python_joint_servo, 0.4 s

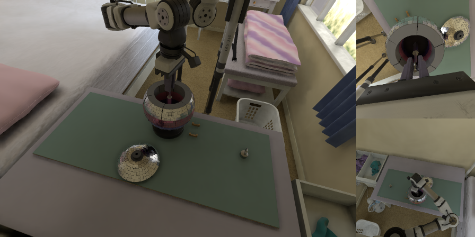R joints 63 87 -72 123 -83 108 -16, 630 -24 236, -1 -2 -100, 98 -22 -1, 14. Torso joints 642. Base. Camera 1069 97 604, -64 -12 -76, -26 96 7
arm.servo_j([1.092, 1.510, -1.258, 2.150, -1.445, 1.884, -0.283])
arm.gripper.move(0.014)
torso.move(0.642)
base.move(0.000, 0.000, 0.000)

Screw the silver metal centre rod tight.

arm.gripper.move(0.005)
